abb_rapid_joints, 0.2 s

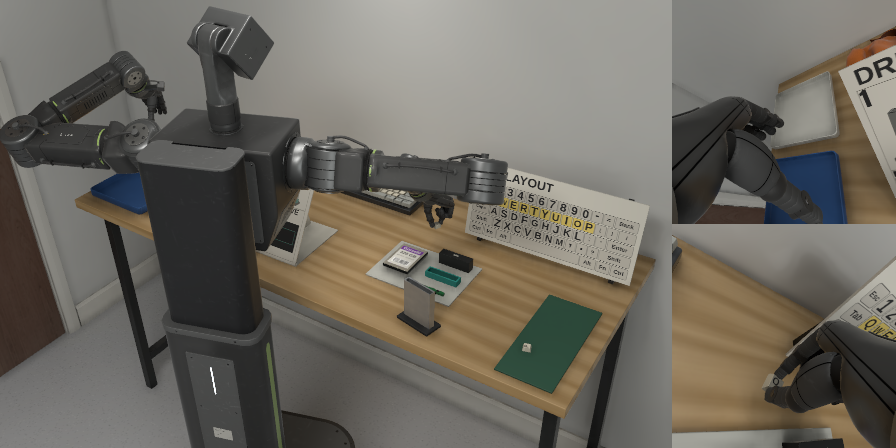R joints 70 86 -98 134 31 -79 107, 382 -381 70, 0 0 -100, 69 -72 0, 4, tips 13 28 105, 13 51 107, 5 37 60, -8 34 53, -18 33 48. L joints 122 99 -102 133 74 -81 44, 397 382 276, 0 0 -100, -98 -18 0, 81, tips 13 10 103, 18 -89 104, 3 -90 105, -11 -90 102, -24 -88 86. Torso joints 714. Base. Camera -1190 -652 1096, 79 27 -54, 30 -95 -5
T_ROB_R: MoveAbsJ [69.6,86.3,-98.4,133.8,31.0,-78.9,107.4], vmax, fine, tool0;
T_ROB_R: g_MoveTo 3.7;
T_ROB_R: Set_thumb [12.8,27.5,105.4];
T_ROB_R: Set_index [13.2,51.0,106.6];
T_ROB_R: Set_middle [5.3,36.6,59.9];
T_ROB_R: Set_ring [-8.0,33.5,53.5];
T_ROB_R: Set_little [-17.7,32.9,48.1];
T_ROB_L: MoveAbsJ [122.5,98.5,-102.4,132.8,74.0,-81.2,44.4], vmax, fine, tool0;
T_ROB_L: g_MoveTo 80.6;
T_ROB_L: Set_thumb [12.7,10.3,103.3];
T_ROB_L: Set_index [17.7,-89.0,104.3];
T_ROB_L: Set_middle [3.3,-89.5,105.2];
T_ROB_L: Set_ring [-10.5,-90.1,102.1];
T_ROB_L: Set_little [-23.7,-87.9,85.7];
Set_torso [714.3];
Set_base [0.0,0.0,0.0];

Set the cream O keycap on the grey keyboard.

T_ROB_R: MoveAbsJ [74.9,71.6,-99.4,126.3,34.0,-79.5,102.6], vmax, fine, tool0;
T_ROB_R: g_MoveTo 0.0;
T_ROB_R: Set_thumb [12.8,32.2,103.9];
T_ROB_R: Set_index [13.9,45.7,105.3];
T_ROB_R: Set_middle [5.3,36.6,59.8];
T_ROB_R: Set_ring [-8.1,33.6,53.4];
T_ROB_R: Set_little [-17.5,32.9,47.9];
T_ROB_L: MoveAbsJ [122.4,98.7,-102.4,132.9,74.0,-81.1,44.3], vmax, fine, tool0;
Set_base [0.0,0.1,0.0];
